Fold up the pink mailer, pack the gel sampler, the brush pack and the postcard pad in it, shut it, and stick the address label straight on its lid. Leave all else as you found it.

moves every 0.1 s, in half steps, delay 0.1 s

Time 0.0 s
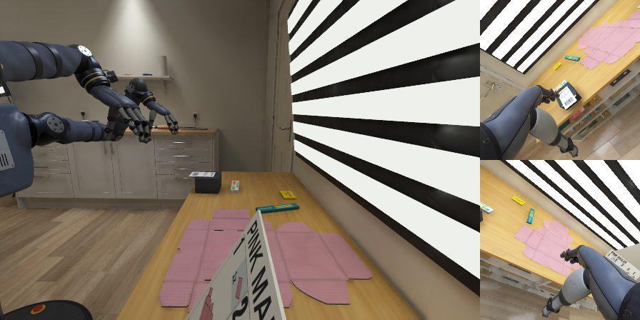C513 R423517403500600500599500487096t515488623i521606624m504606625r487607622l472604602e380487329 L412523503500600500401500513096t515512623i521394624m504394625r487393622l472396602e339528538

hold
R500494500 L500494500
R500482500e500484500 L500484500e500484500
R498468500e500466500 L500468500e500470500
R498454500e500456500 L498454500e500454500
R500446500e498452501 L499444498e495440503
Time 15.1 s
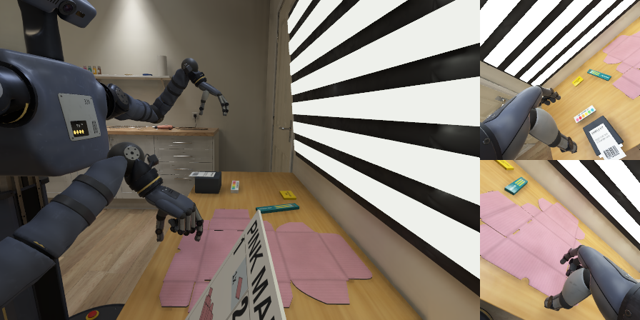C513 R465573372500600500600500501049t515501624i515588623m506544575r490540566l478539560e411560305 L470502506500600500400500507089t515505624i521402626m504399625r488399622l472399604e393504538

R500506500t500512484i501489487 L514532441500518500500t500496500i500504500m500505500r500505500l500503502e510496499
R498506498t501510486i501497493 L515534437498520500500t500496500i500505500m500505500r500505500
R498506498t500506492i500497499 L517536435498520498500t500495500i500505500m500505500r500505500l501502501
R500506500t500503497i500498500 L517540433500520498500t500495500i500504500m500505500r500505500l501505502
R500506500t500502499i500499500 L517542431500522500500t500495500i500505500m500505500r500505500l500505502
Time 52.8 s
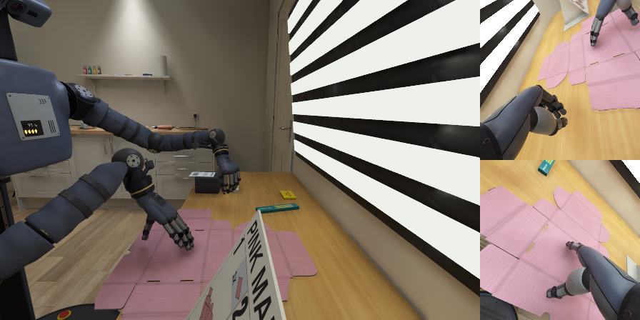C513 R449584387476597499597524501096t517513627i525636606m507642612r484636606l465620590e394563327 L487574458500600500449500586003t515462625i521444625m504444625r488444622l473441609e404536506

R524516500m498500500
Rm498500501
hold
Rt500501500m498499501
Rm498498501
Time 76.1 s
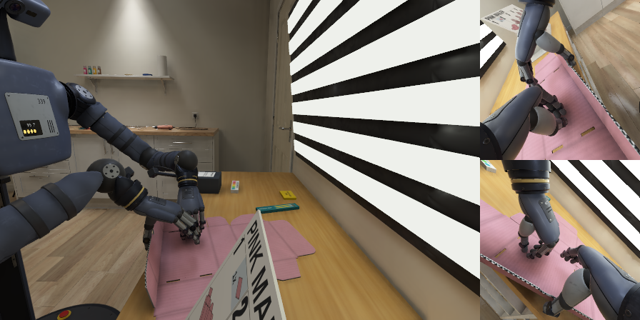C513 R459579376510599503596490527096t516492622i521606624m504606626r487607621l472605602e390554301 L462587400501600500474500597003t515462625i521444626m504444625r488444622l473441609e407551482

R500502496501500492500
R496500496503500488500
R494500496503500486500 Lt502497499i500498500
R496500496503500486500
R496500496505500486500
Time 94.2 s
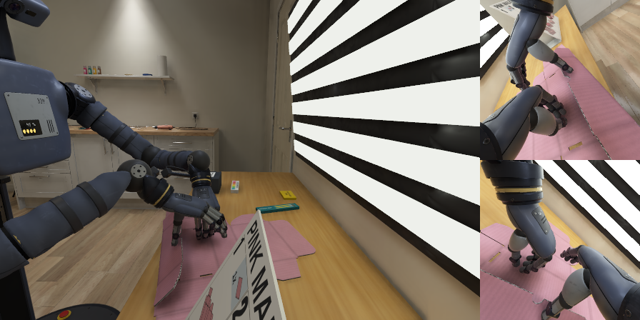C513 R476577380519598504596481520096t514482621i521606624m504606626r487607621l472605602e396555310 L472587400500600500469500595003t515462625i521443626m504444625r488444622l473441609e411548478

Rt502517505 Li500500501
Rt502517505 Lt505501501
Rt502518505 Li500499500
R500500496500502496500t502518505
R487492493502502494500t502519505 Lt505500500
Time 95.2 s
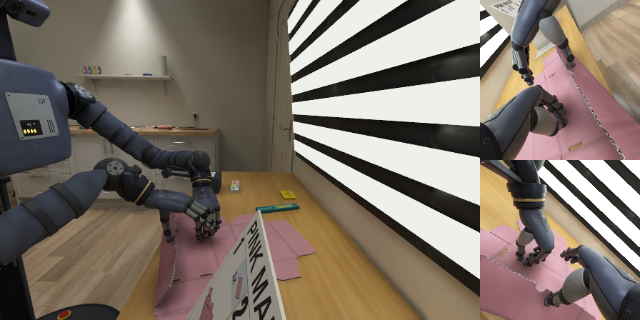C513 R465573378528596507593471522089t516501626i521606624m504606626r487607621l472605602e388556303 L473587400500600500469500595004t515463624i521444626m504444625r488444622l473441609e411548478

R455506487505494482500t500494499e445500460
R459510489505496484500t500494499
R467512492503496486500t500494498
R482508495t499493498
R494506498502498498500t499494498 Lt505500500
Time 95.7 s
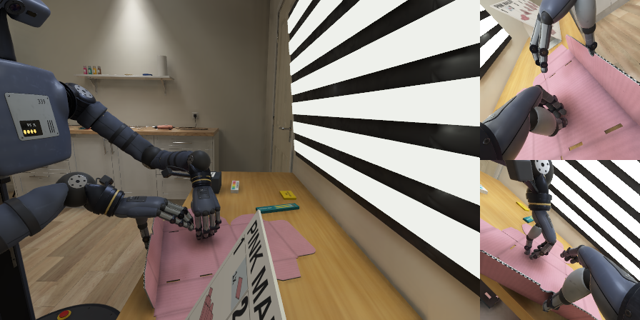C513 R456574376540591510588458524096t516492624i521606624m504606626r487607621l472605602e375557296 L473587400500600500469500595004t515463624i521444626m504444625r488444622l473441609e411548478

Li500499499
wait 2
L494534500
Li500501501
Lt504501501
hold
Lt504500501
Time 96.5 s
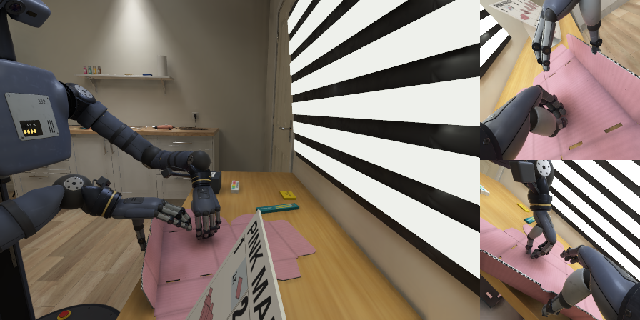C513 R455574376540591511587458524096t515488623i521606624m504606626r487607621l472605602e374556295 L473588400500600500469500595003t515462624i521445625m504444625r488444622l473441609e411548478

hold
Rt500506502i500496502m500498500r500496500l500498501
R498508498498500504500t500516502i500484502m500489500r500488500l501492504
R488516497496500506500t500516501i500484501m500489500r500487500l501491504 Li500499500
R482520497497500508500m500489500r500487500
R480522497499500510500t500507499i500492499m500489500r500487500l500495502
R480522497499500510500t500505500i500495500m500488500r500494500l500489503
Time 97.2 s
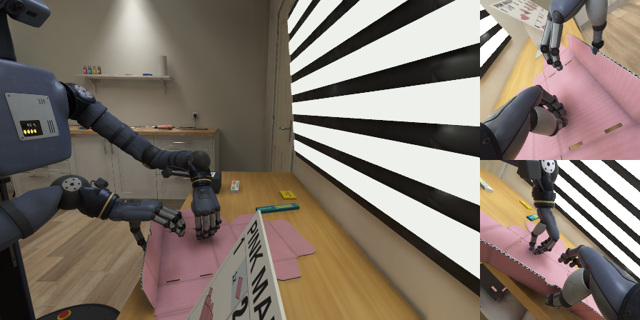C513 R452576375537592510589462525072t515504625i521589625m504595626r487593621l473596606e373557295 L473587400500600500469500595003t515462624i521444625m504444625r488444622l473441609e411548478

R482520497497500510500t500505500i500495500m500495500r500495500l500490503
R488514499m500496500r500498500
Rt500507500i500496500m500499500 Lt503501501
Rt500501500i500499500 Li500499501
Rm500499500
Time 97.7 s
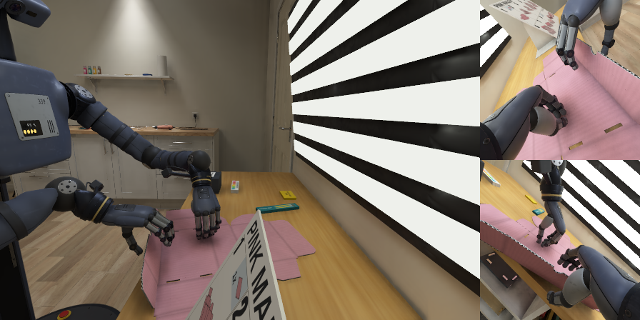C513 R448580375531595508591468525055t515512624i521582625m504584626r487584621l472585609e371557295 L473587400500600500469500595003t515462624i521444625m504444625r488444622l473441609e411548478

Rt500501500i500497500m500497500r500497500l500498500
Rt500504500i500495500m500495500r500495500l500495500
Ri500495500m499495500r500495500
Rt500504500i500495500m499494500r500495500l500496500 Li500498500
Rt500504500i500495500m500494500r500495500l500496500
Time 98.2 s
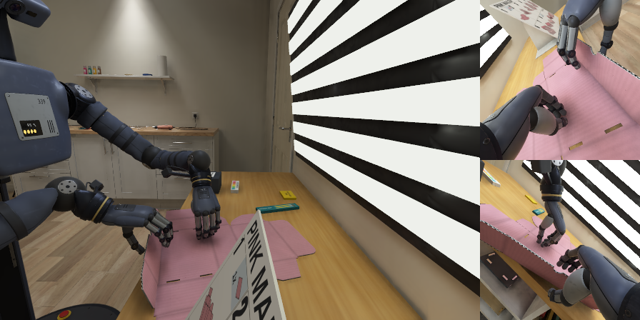C513 R448580375531595508591468525048t515515624i521577625m504579626r488579621l472580609e372557295 L473587400500600500469500595002t515462625i521445626m504444625r488444622l473441609e411548478

Rt500504500i500495500m500494500r500495500l500496500 Lt503501500
Rt500504500i500495500m500494500r500495500l500496500 Li500498500
Rt500504500i500495500m500494500r500495500l500496500
Rt500504500i500495500m500494500r500496500l500495500
Rt500504500i500495500m500494500r500496500l500495500
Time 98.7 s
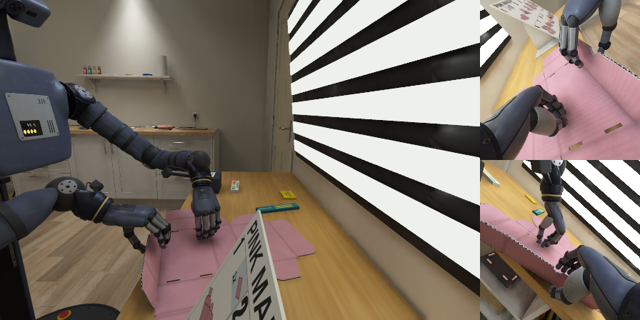C513 R448580375531595508591468525033t515521625i521570625m504570626r488571621l472574609e372557295 L473588400500600500469500595003t515462624i521444625m504444625r488444622l473441609e411548478

Rt500505500i500495500m500494500r500496500l500495500 Li500499501
Rt500505500i500495500m500494500r500496500l500495500
Rt499505500i500495500m500494500r500496500l500495500 Lt503501501
Rt499505500i500495500m500494500r500496500l500495500
Rt500505500i500495500m500494500r500496500l500494500
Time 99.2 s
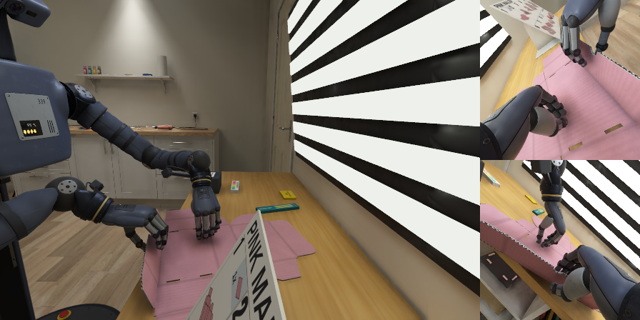C513 R448580375531595508591468525018t515528625i521562625m504561626r488565621l472566609e372557295 L473587400500600500469500595003t515463624i521444625m504444625r488444622l473441609e411548478

Rt500505500i500495500m500494499r500496500l500494500
Rt500505500i500495500m500494499r500496500l500494500
Rt500505500i500495500m500494500r500496500l501494500
Rt500505500i500494500m500496500r500496500l501494500
Rt500505500i500495500m500498500r500496500l500495500
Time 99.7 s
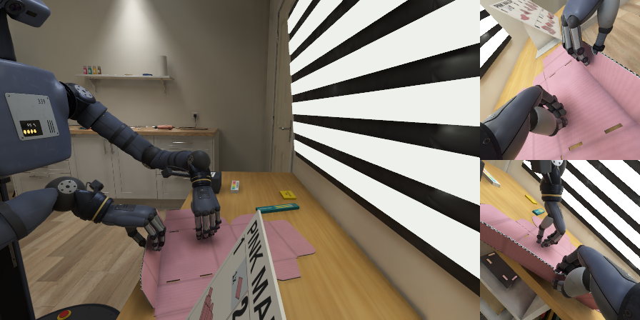C513 R448580375531595508591468525003t515535625i521555626m504552626r488559621l472557609e372557295 L473587400500600500469500595003t515462624i521444625m504444625r488444622l473441609e411548478

Rt500503499i500498499r500493500l500493500
Rt501511496i499496497m500496498r500489500
Rt502518493i499492496m501494497
Rt502521491i499491496m501493496
Rt502521491m501493496r501496498l501498499
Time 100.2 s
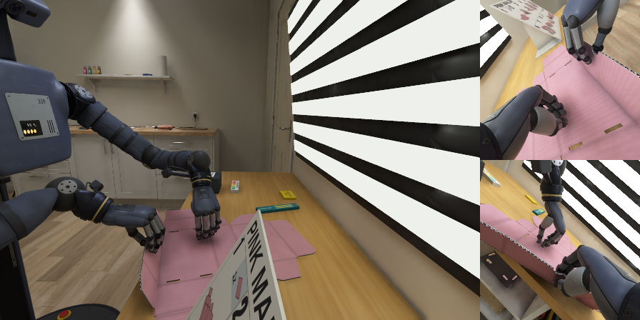C513 R448580375531595508591468526000t515537624i520550624m504550625r487550622l472550609e372557295 L473587400500600500469500595003t515462624i521444625m504444625r488444622l473441609e411548478

Rr501495498
Rt502521492m500493497
hold
Rl500499500
Li501498500
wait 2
L500492502
Ri500493497r501494497 L496480504
L500466506t500501500i499501500
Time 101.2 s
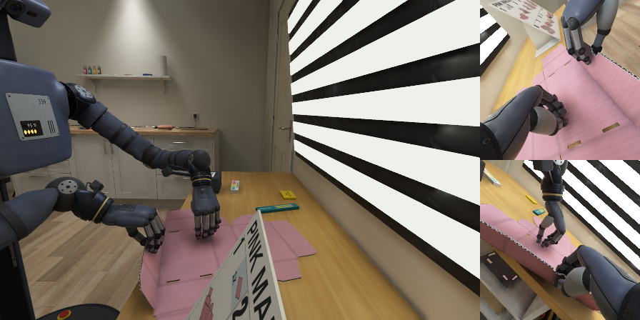C513 R448580375531595508591468526000t515537624i520550624m503550625r487549622l472549609e372557295 L473586401499600501469499595004t517463625i522443625m504444625r488444622l473441609e412548478

L497460514498498498500t498500499
L502452534496496498500t497499499
L506458560496496498500i500501500
L512466581494496498500
L515476595494496498500
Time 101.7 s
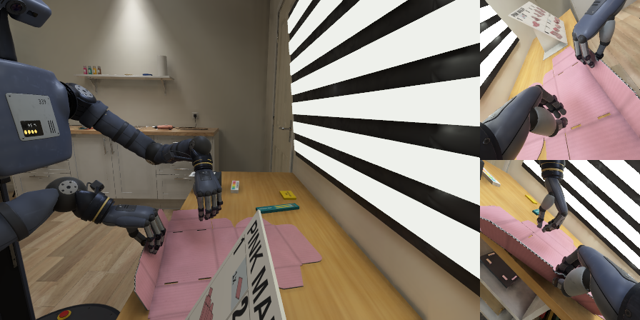C513 R448580375531595508591468526000t515537624i521551624m503550625r487548622l472549609e372557295 L474575413500600497466503594003t515462624i521444625m504444625r488444622l473441609e410544488

L517488595496496498500
L517498591496496498500
L516502587496496498500
L518504587496494498500
L520506585496494500500
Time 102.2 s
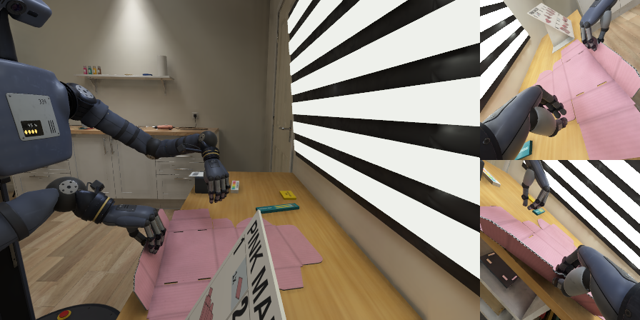C513 R448580375531595508591468526000t515537624i521551625m503550625r487548622l472549609e372557295 L479573437503600493462508592003t515462624i521444625m504444625r488444622l473441609e403542501

L522508583496496498500
L524510580496496498500
L524514576496496498500
L521516571498496498500
L521518567498496498500
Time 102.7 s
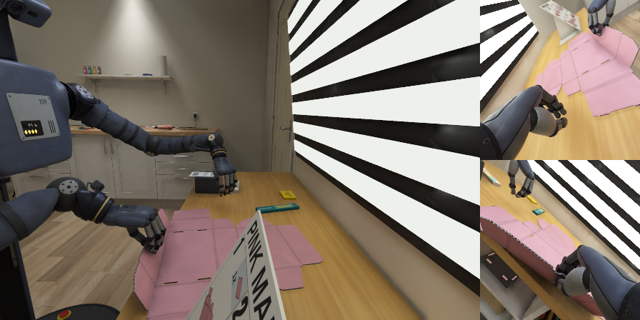C513 R448580375531595508591468526000t515537624i521551625m503550625r487548622l472549609e372557295 L485576456504599489459512591003t515462624i521444625m504444625r488444622l473441609e401540505

Rt500521491i499493497r502495498 L520520561
L518518551498498500500
L512512529
L505504510500498498500
hold
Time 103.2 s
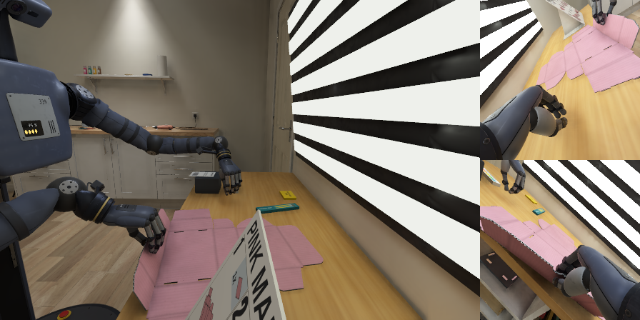C513 R448580375531595508591468526000t515538624i521551625m503550625r488548622l472549609e372557295 L489580469505599487458513590003t515462624i521444625m504444625r488444622l473441609e402539506

hold
Li500499500
Lt514495500i501491502m499495503r500499500
Lt537480491i503455499m499474507r498485504l498495501
Lt547464476i504435489m499435499r496458502l493482501
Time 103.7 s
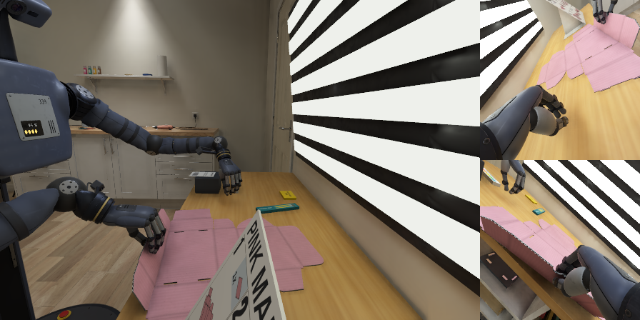C513 R448580375531595508591468526000t515538624i521551625m503550625r488548622l472549609e372557295 L489580469505599488457513589005t522460624i521439627m504441627r488443622l473441609e401539506

Lt535452462i505427470m500423485r495430488l486456491
Lt507450457i503454473m501432471r497434478l489449482
Lt493467471i501477481r499455475l493459478
Lt489484487i500493493m501485487l499480486
Lt493495498i500497497m501495495r500491492l501492492
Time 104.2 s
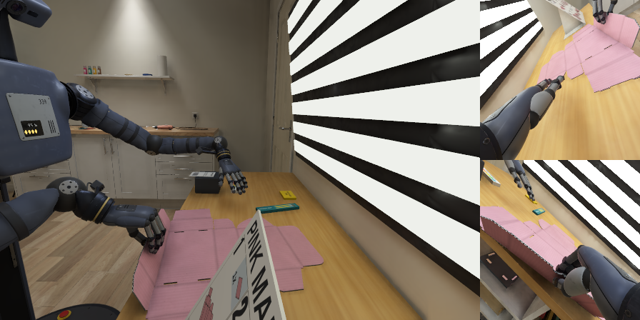C513 R448580375531595508591468526000t515538624i521551625m503550625r488548622l472549609e372557295 L489580469505599488457513589030t560399576i527358599m504349605r483361603l459385592e401539506

Lt506506504l501495495
Lt501508507m500499499
Lt503506504l500498498
Lt504504501
Lt505501499
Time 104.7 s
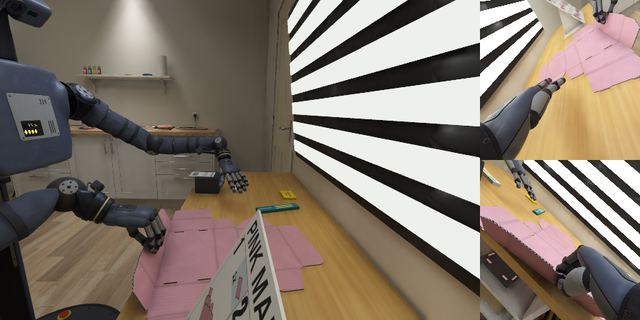C513 R448580375531595508591468526000t515538624i521551625m503550625r488548622l472549609e372557295 L489580469505599488457513589038t562405580i527356597m504346602r483355598l460378586e401539506

Lt505501500
Lt504502501
Rt499520492i500494498m501493496r501495497 Lt504504502
Lt503505501
Lt502506501
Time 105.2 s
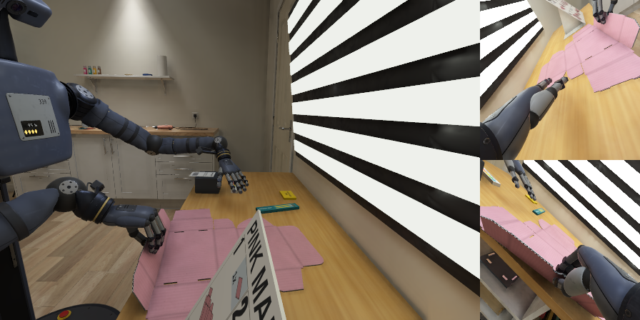C513 R448580375531595508591468526000t515538624i521551625m504550625r488548622l472549609e372557295 L489580469505599488457513589041t568407581i527356597m504346602r483355598l460378586e401539506

Lt500508502
Lt498511504
Lt495510505
R500498500 Lt492505503
R498490500 Lt489500500
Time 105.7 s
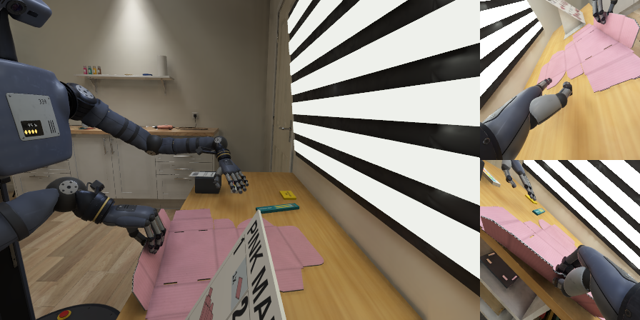C513 R448580375531595508591468526000t515538624i521551625m504549625r488548621l472549609e372557295 L489580469505599488457513589053t565420586i527356597m504346602r483355598l460378586e401539506

R498478500500500502500
R496468502 Lt494499500
R496464502500500502500
R494462502500498502500 Lt498500501
R494460500
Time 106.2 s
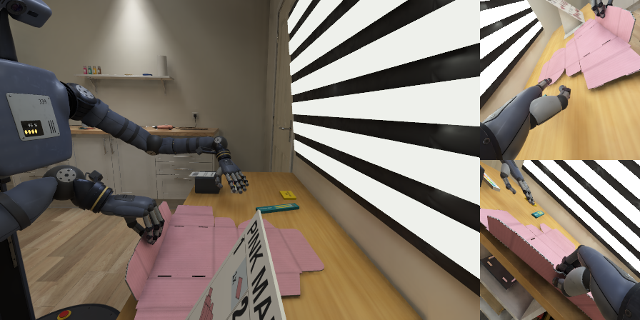C513 R447572375529595509591469527000t515538624i522552625m504549625r488547621l472549609e375556295 L489580469505599488457513589053t554419586i527356597m504346602r483355598l460378586e401539506

R494458500i499492497r501497498
R494460502500498502500
R496462502
R496464502498498502500
R496468500
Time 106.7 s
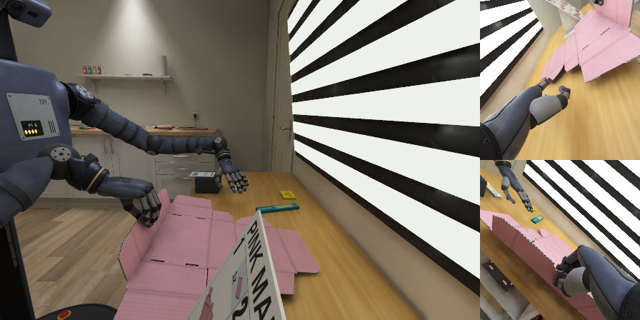C513 R446562376528596509591471528000t515538624i521553626m504549625r488546620l472549609e381554296 L489580469505599488457513589052t554419587i527356597m504346602r483355598l460378586e401539506

R496474500
R498484500500500502500
Ri499490496r500498499
hold
hold
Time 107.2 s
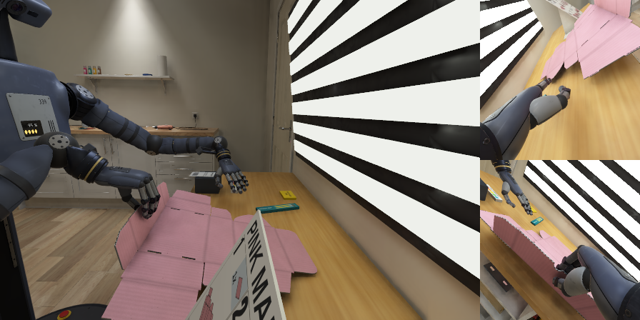C513 R445558376527596509592472528000t515539624i522553626m504549625r488546620l472549609e383554296 L489580469505599488457513589052t554419587i527356597m504346602r483355598l460378586e401539506

hold
hold
R496496500
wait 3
Lt502500498
Lt500500499
hold
hold
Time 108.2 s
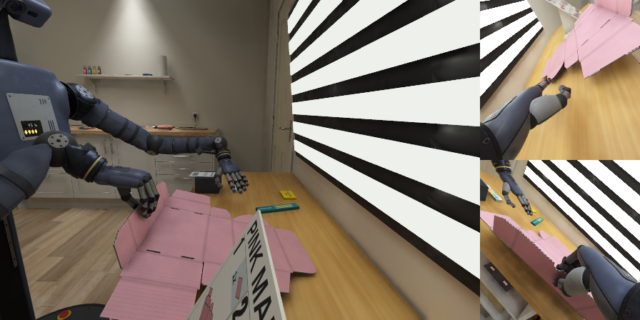C513 R445558376527596509592472528000t515539624i522553626m504549625r488546620l472549609e383554296 L489580469505599488457513589053t554419586i527356597m504346602r483355598l460378586e401539506

Lt499500500
hold
Lt500501501
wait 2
Lt500500501i500501501m500501501
Lt495501503i501509509m500526519r500509508l500502502
Lt488502506i502517516m500581519r503555523l502521515
Ri498489495m501493496r500499500 Lt482502507i503522518m501608480r506598499l511566512
Lt484501505i501523515m501583443r507593457l517581479
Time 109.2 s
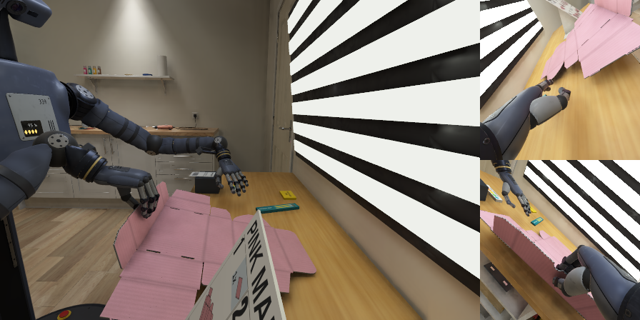C513 R445558376527596509592472528000t515539624i522553626m504549625r488546620l472549609e383554296 L489580469505599488457513589022t546421591i528368609m504401627r484388618l461390596e401539506

Lt490500502i500518509m501535447r508552441l513559456
Li500511505r503511460l508521460
Lt499501501m500500493r499501488l503502483
Lt500501500m500499495r499500494l502499495
Lt500501500i494486493
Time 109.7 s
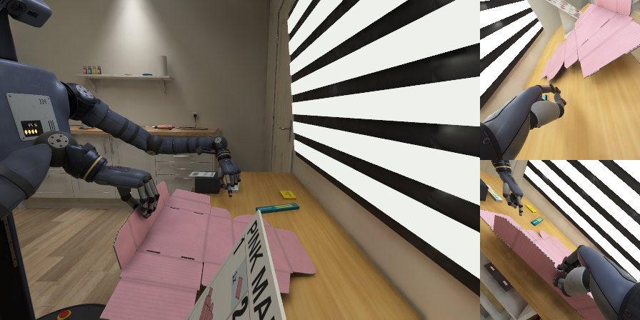C513 R445558376527596509592472528000t515539624i520552625m504549625r487547621l472549609e383554296 L489580469505599488457513589000t533422595i529390621m505460567r490463562l478463558e401539506

Li496483491r500499497
Li497485492
Li500488491
Li501490492
Li501492493
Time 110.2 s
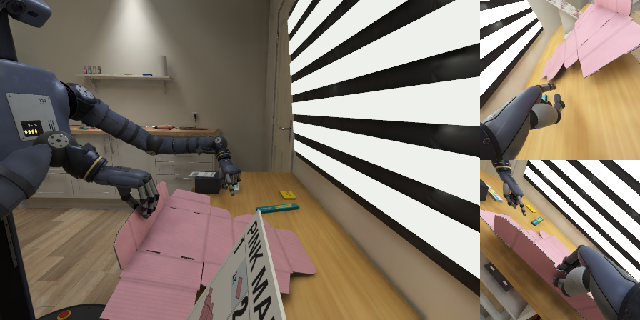C513 R445558376527596509592472528000t515539624i520552625m504549625r487547621l472549609e383554296 L489580469505599488457513589000t533423595i525370610m505460564r490462559l478462557e401539506

Li501491491
Li501492491
Li501493492
hold
hold
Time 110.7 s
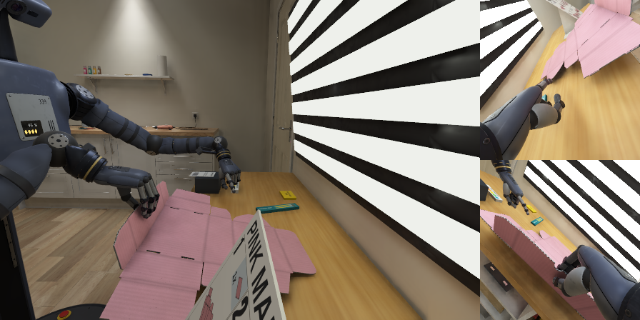C513 R445558376527596509592472528000t515539624i520552625m504549625r487547621l472549609e383554296 L489580469505599488457513589000t533423595i527358598m505460564r490462559l478462557e401539506

R492496501500498500500e502494494 L494524496504504502500
R484492503500496500500 L489548493508508505500
R482492503500496500500 L493554486510510505500
R484494503500496500500 L503546480512508503500
Rt498519492 L509538463512506503500
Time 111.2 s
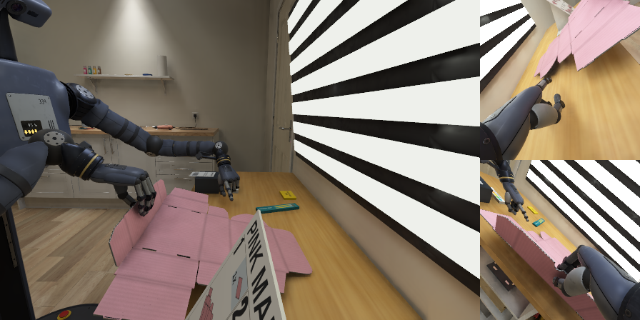C513 R442556377527596509591471531000t515539624i520553625m504549625r488546621l472549609e383553295 L488589467502600493462507592000t533423595i527356597m505460564r490462559l478462557e403541502

L513530453510506505500
L510516465506504504500
hold
hold
hold
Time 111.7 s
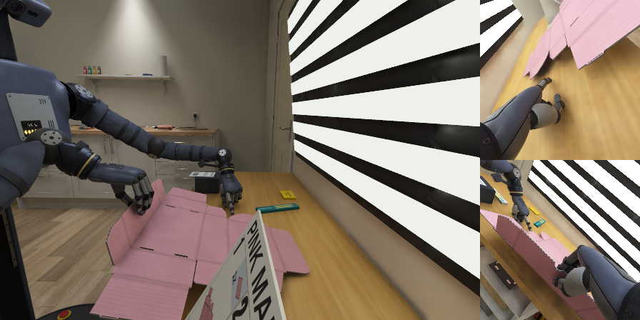C513 R441556376527596510591472531000t515539624i520553625m504549625r488546621l472549609e383553295 L490594459499600500465500594000t533423595i527356596m505460564r490462559l478462557e408541497

hold
hold
L503500488
L508502473
L509502463
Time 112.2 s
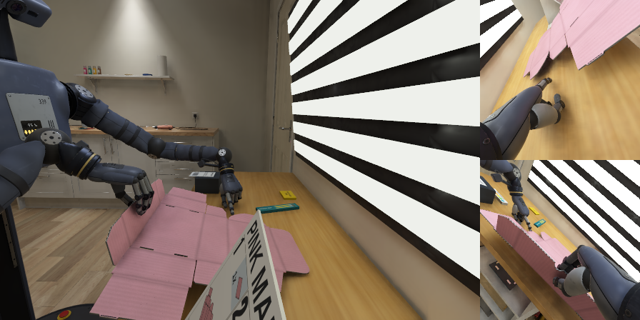C513 R441556377527596510591472531000t515539624i520553625m504549625r488546621l472549609e383553295 L490594459499600500465500594000t533423595i527356596m505460564r490462559l478462557e408541496

L511500461502500500500
L511500459
L511500459
L509502463
L510500469
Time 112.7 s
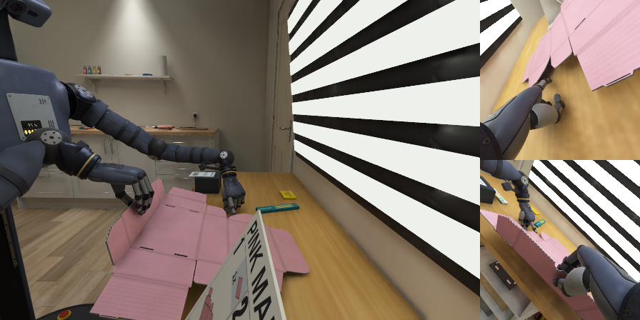C513 R441556377527596510591472531000t515539624i520553625m504549625r488546621l472549609e383553295 L492595448499600500465500594000t533423595i527356596m505460564r490462559l478462557e411541490

L505500482
hold
L500500500
hold
hold
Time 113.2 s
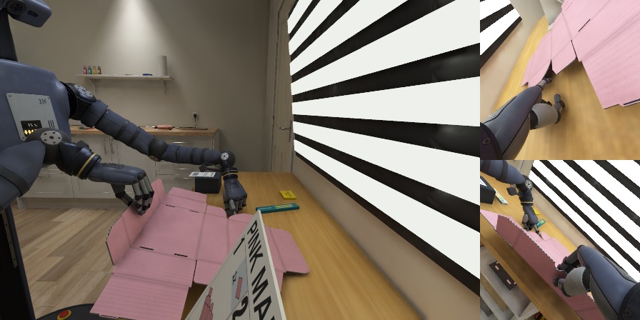C513 R441556377527596510591472531000t515539624i520553625m504549625r488546621l472549609e383553295 L494595444499600500465499594000t533423595i527356596m505460564r490462559l478462557e413541487

hold
L506500494498500498500
L513500489496502498500
Rt497518492 L519500483496502498500
L521500480496502496500
L516500477494502496500
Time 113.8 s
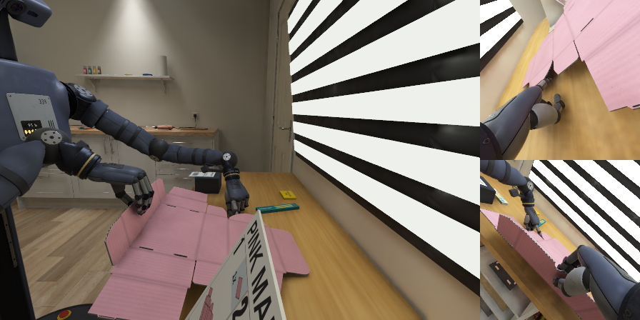C513 R441556377527596510591472531000t515539624i520553625m504549625r488546621l472549609e383553295 L496595442500600498466502594000t533423595i527356597m505460564r490462559l478462557e415541484

Rt497518493i501488495m501494497 L514500477492502497500i499500501
L510502477490504497500
L509500481492502497500i499501501
Rt496518493i499489496m500495498 L505500488i500498497
L502498496498500498500i500495493
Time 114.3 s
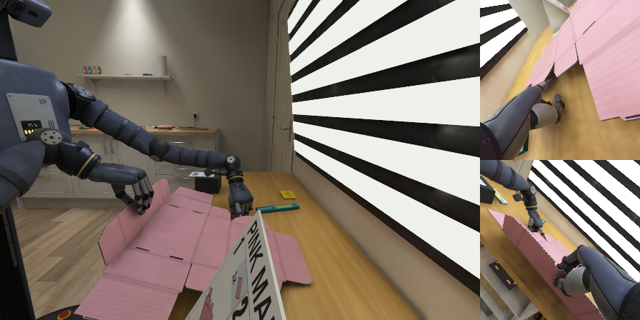C513 R441556377527596510591472531000t516539624i522554626m505548625r488546621l472549609e383553295 L500595436503600491468510594000t533423595i526357598m505460564r490462559l478462557e418540479

Li501496493
Li501497495
Li502501500
R500510500 L500500498498502500500i501503504
R502520500 L500500496i501505508
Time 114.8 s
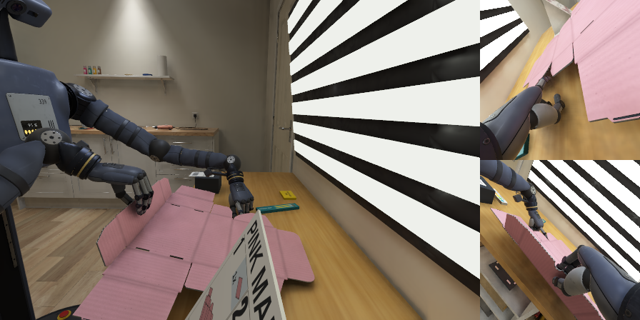C513 R441556377527596510591472531000t516539624i522554626m504548625r488546620l472549609e383553295 L500595435504599490468511594001t533423595i527353592m505460564r490462559l478462557e418540479

R502528500 L500498494496502498500i500505507
R500530500500500500500 L502498494494502498500i499505506
R500532502 L502500494494502498500i497503503
R500536502500502500500 L500498494494502498500i497498498
R500538500 L500498494492502499500i497494493
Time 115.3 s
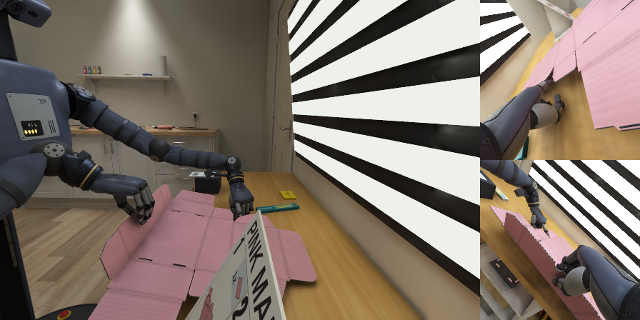C513 R442563377527596510591472531000t516539624i522554626m504548625r488546620l472549609e378554295 L500595434504599486470515594000t533423595i527361602m505460564r490462559l478462557e418540477

R500538502 L500498494492502497500i499491488
R500538500 L501500492494502496500i502492489
R498538500500498500500 L501500492494502498500i505493490
R496536500e485498491 L502498494494502498500i507498497
R496532500 L500498496494502498500i506503505
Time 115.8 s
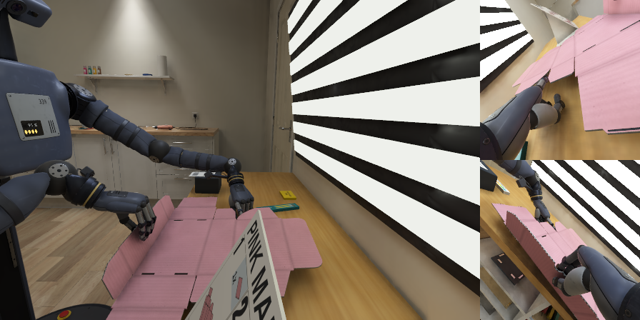C513 R442574377527596509591471530000t516538624i522554626m504548625r488546620l472549609e372556294 L501595431506598479473522594002t533423595i526351590m505460564r490462559l478462557e418541476

R496528498498498500500 L500500494496502498500i504508511
R496524500 L500500494496502498500i499509512
R498516500 Li494510512
Li490502502
Li490495493
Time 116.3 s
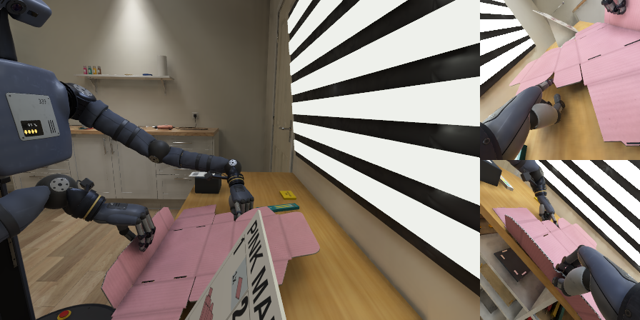C513 R441580377527596509591471531000t516538624i522554626m504548625r488546620l472549609e370556293 L501595430507597475474526593000t533423595i528362604m505460564r490462559l478462557e418541475

Li491495493
Li497495493
Li504494492
R500500500i498488495m501497498 Li513493491
Li514494492
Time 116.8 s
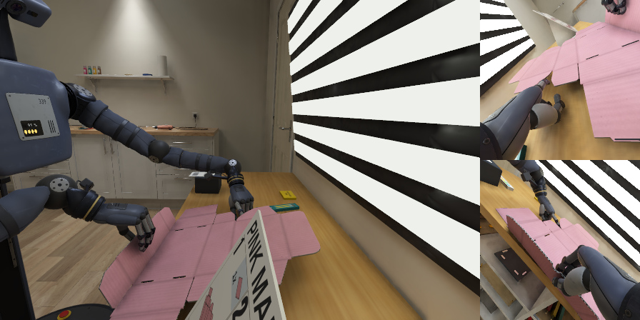C513 R441580377527596509591471531000t516538624i522554626m504548625r488546620l472549609e370556293 L501595430507597475474526593000t533423595i520356596m505460564r490462559l478462557e418541475

Li513499498
Li509504505
R500500500 Li501506508
Li491507510
Li486510511
